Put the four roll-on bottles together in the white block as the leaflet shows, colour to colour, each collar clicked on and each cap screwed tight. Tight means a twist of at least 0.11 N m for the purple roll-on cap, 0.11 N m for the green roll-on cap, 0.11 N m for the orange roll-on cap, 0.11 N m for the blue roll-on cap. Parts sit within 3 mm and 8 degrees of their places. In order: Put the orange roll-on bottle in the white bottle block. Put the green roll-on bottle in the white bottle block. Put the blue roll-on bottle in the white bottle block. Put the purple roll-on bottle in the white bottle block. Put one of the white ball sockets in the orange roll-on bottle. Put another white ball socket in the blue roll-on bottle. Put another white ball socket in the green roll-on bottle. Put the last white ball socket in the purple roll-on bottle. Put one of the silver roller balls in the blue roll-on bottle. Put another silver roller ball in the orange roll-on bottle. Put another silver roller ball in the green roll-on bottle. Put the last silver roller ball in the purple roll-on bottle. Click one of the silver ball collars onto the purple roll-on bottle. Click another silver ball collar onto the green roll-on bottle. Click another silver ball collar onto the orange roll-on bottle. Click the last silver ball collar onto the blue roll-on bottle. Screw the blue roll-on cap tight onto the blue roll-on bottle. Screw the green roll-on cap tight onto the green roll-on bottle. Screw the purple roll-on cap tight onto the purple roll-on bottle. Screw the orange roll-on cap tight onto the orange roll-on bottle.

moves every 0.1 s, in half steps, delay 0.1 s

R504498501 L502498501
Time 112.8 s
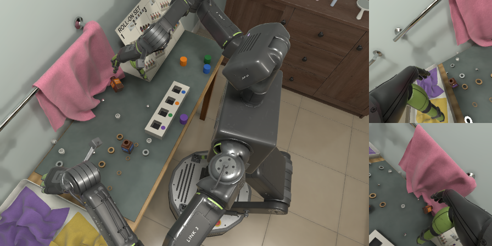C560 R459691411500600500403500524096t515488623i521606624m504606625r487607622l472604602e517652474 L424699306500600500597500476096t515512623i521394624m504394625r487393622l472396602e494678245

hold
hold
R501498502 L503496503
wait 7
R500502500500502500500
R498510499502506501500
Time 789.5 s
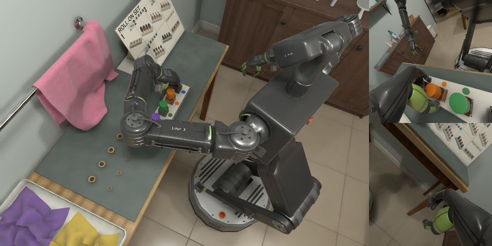C560 R606777491500600500403500525033t515523624i523571625m506571625r490541566l479539560e681676473 L497734422499600498412498453035t515488624i515419625m507457574r490460565l478461559e473675341

L501496498502418501500
L501498498500426500500e503468466
L501498498500430500500
L503498497500434500500e504464491
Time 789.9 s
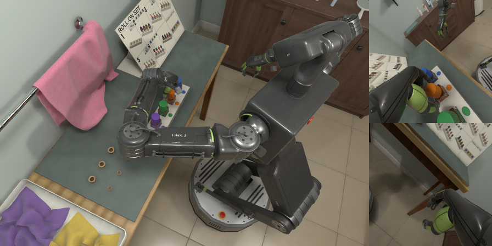C560 R606777491500600500403500525033t515523624i523571625m506571625r490541566l479539560e681676473 L497734422499600498455498411035t515488624i515419625m507457574r490460566l478461559e473668330

L503498497501438498500
L501498498500436500500
L499498498500432500500
L498498499502428501500e498504524
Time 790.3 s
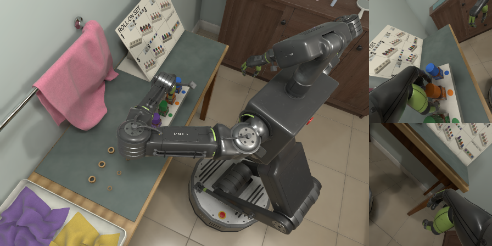C560 R606777491500600500403500525033t515523624i523571625m506571625r490541566l479539560e681676473 L497734422501600498502498400035t515488624i515419625m507457574r490460566l478461559e474664329

L498498499502420501500
L500498500499412502500
L501500498499410502500e504504580
L501498498500410500500
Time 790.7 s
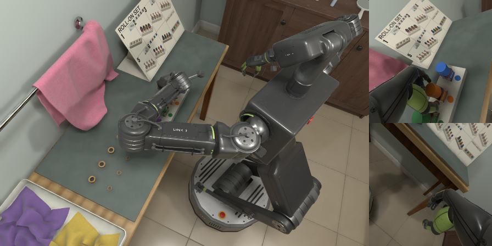C560 R606777491500600500403500524033t515523624i523571625m506571625r490541566l479539560e681676473 L497734422501600499557499418035t515488624i515419625m507457574r490460566l478461559e473666337

L501496498498410499500
L501496498498410501500e519506592
L501500498498410501500
L501500498498418499500e526490575
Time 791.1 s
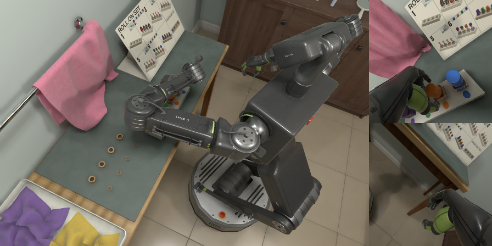C560 R606777491500600500403500525033t515523624i523571625m506571625r490541566l479539560e681676473 L497733422501600500596499471035t515488624i515419625m507457574r490460566l478461559e476667355

L501500496498450499500
hold
hold
hold
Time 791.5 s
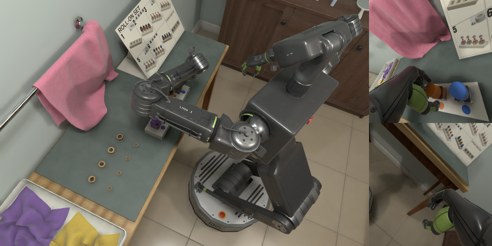C560 R606777491500600500403500525033t515523624i523571625m506571625r490541566l479539560e681676473 L497734422501600500600499509035t515488624i515419625m507457574r490460566l478461559e479666364

Lt500495500i500505500
hold
L501498498502500501500i500505500
Lt500496500i500505500
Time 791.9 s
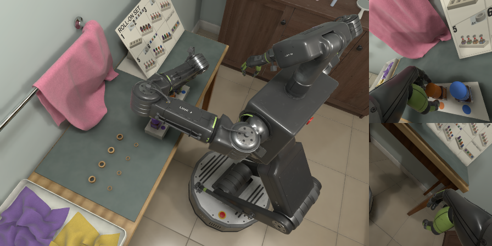C560 R606777491500600500403500525033t515523624i523571625m506571625r490541566l479539560e681676473 L497734422501600500600499509030t515484624i515422625m507457574r490460566l478461559e479666365

Lt500496500i500505500
Li500505500
Lt500497500i500505500
Lt500497500i500505500
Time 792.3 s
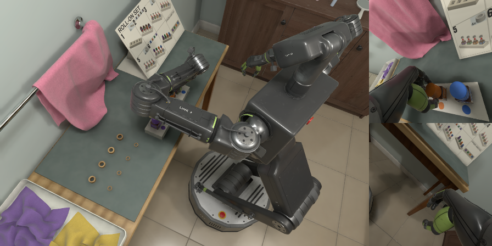C560 R606777491500600500403500525033t515523624i523571625m506571625r490541566l479539560e681676473 L497734422501600500600499509023t515480624i515428625m507457574r490460566l478461559e479666364

Lt500496500i500501500
Li500499500
Lt499500500i500502500
Lt500496499i501509498m500500499r500500499
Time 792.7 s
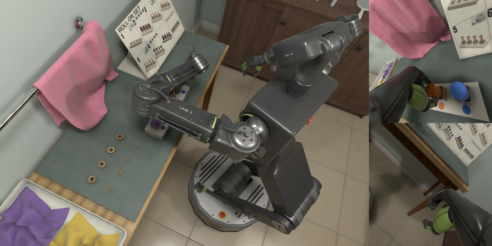C560 R606777491500600500403500525033t515523624i523571625m506571625r490541566l479539560e681676473 L497734422501600500600499509020t515477624i515428626m507457574r490460566l478461559e479666364

Lt501491498i502515497m500500497r500500497l501500497
Lt501486497i502516496
Li501514497m500500497r500500497
Lt501486497i501513497m500500497r500500497l500500498
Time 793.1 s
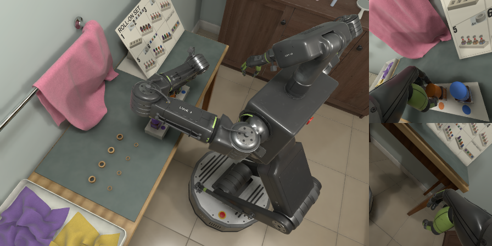C560 R606777491500600500403500525033t515523624i523571625m506571625r490541566l479539560e681676473 L497734422501600500600499509018t515477624i515432625m507457571r490460564l479461557e479666364

L501498498500502500500m500500497l500500498
L501500498500516500500m500500497r500500497l500499498
L501500498500530500500
L501500496500538500500i502514497m500500497r500500497l500499498
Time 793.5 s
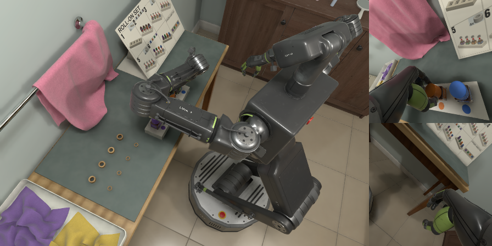C560 R606777491500600500403500525033t515523624i523571625m506571625r490541566l479539560e681676473 L497734422501600500600499504018t515477624i515431625m507457568r490460561l479460555e478665364

L501500496500538500500
L501500498500538500500
L501500498500538500500m500499498r499499498l500499498
L501500498500538500500
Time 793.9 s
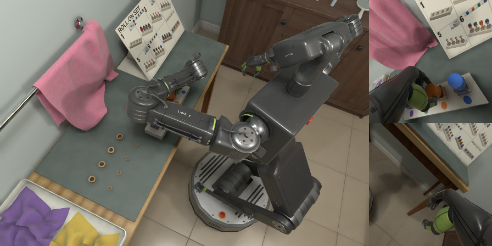C560 R606777491500600500403500525033t515523624i523571625m506571625r490541566l479539560e681676473 L497734422500600500597500476017t516476624i514431625m507457565r490460558l479459553e476665357

L501500498500538500500
L501500498502538499500t500487497i503515496m500499499r500498499
L499500496502538499500
L499498496500538500500
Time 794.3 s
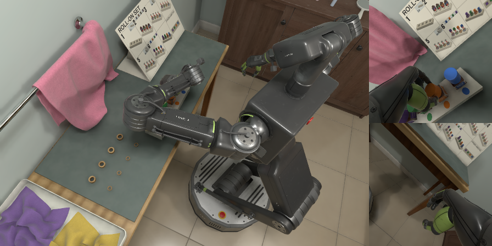C560 R606777491500600500403500525033t515523624i523571625m506571625r490541566l479539560e681676473 L497734422500600500586500449018t516476624i514431625m507455563r490459556l478458551e475664350

L501500498500538500500
L501500498500538500500
L501498498501540498500
L501500498501540498500
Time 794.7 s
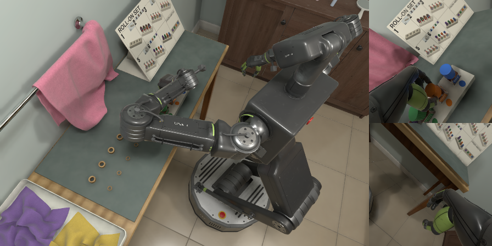C560 R606777491500600500403500525033t515523624i523571625m506571625r490541566l479539560e681676473 L497734422500600499568500427018t515476624i515431625m507455563r490457556l478458551e473665341

L501500498502538501500
L501498496500538500500
L499500496500538500500
L499500498501538498500
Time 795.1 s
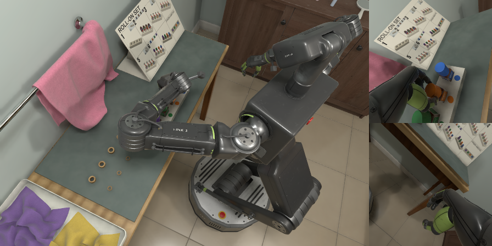C560 R606777491500600500403500525033t515523624i523571625m506571625r490541566l479539560e681676473 L497734422500600499544499410018t515476624i515431625m507455563r490457556l478458551e473665334

L501500498501538498500
L501500498500538500500
L499500498500538500500
L501500498500538500500
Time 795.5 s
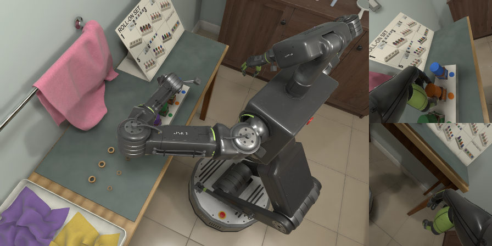C560 R606777491500600500403500525033t515523624i523571625m506571625r490541566l479539560e681676473 L497734422500600499516499401018t515476624i515431625m507455563r490457556l478458551e473664330

L501500498500538500500
L499500496500538500500
L499498496500538500500
L501500498500540500500
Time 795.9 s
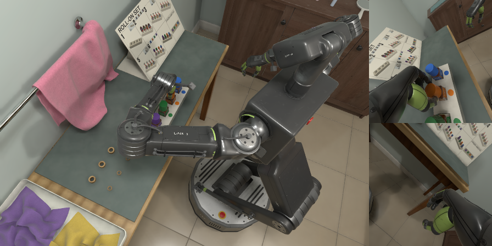C560 R606777491500600500403500525033t515523624i523571625m506571625r490541566l479539560e681676473 L497734422500600499488499401018t515476624i515431625m507455563r490457556l478458551e474663329

L501500498502540501500
L501500498500538500500
L499500498500538500500
L501500498500540500500
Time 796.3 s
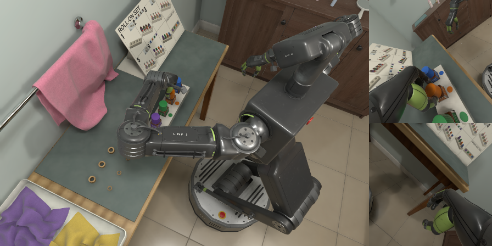C560 R606777491500600500403500525033t515523624i523571625m506571625r490541566l479539560e681676473 L497734422500600499460499408018t515476624i515431625m507455563r490457556l478458551e473666329

L501500498500540500500
L501500498500540500500
L499500498500538500500
L501500498500538500500
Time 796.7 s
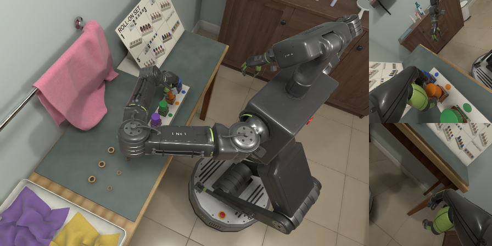C560 R606777491500600500403500525033t515523624i523571625m506571625r490541566l479539560e681676473 L497734422500600499435499424018t515476624i515432625m507455563r490457556l478458551e473670333

L501500496500538500500
L501500496500538500500
L501500498500538500500
L501500498500540500500
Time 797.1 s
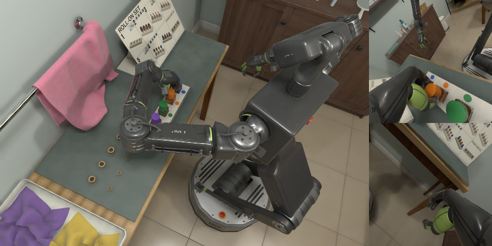C560 R606777491500600500403500525033t515523624i523571625m506571625r490541566l479539560e681676473 L497734422499600499416499445018t515476624i515432625m507455563r490457556l478458551e473673338

L499500498500538500500
L501500498500538500500
L501500496500538500500
L501500496500538500500
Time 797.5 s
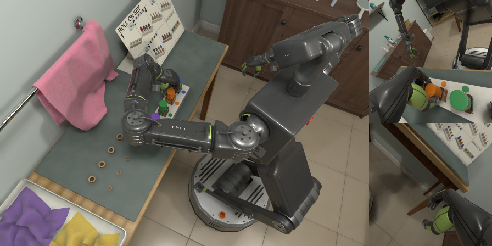C560 R606777491500600500403500525033t515523624i523571625m506571625r490541566l479539560e681676473 L497734422500600500404499472018t515476624i516432625m507455563r490457556l478458551e473675345

L501500498500538500500
L501500498500538500500
L501498498500538500500
L501498496500538500500
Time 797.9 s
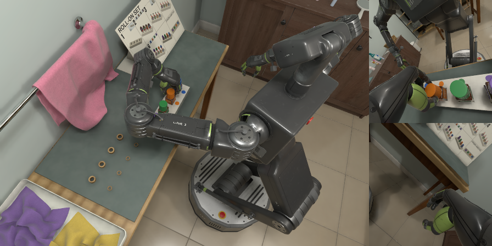C560 R606777491500600500403500525033t515523624i523571625m506571625r490541566l479539560e681676473 L497734422500600500400500500018t515476624i516432625m507455563r490457556l478458551e475677353

L501500498500538500500
L501500498500538500500
L501500498499540502500
L501500498499538502500
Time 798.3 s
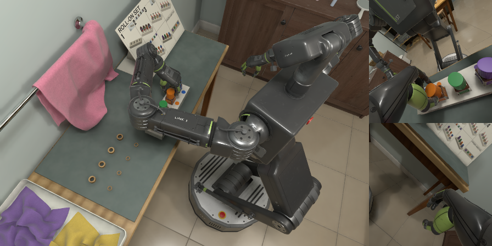C560 R606777491500600500403500525033t515523624i523571625m506571625r490541566l479539560e681676473 L497734422500600500404500529018t516476624i516432625m507455563r490457556l478458551e477678360

L501498496500536500500
L499500496500528500500
L499500498500518500500i501513497
L501500498500514500500
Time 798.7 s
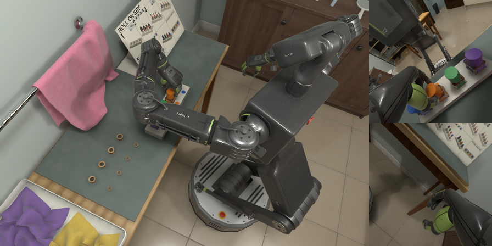C560 R606777491500600500403500525033t515523624i523571625m506571625r490541566l479539560e681676473 L497734422500600500415500552018t517476624i515432625m507455563r490457556l478458551e479678365

L501498498500498500500
hold
hold
Lt497487497
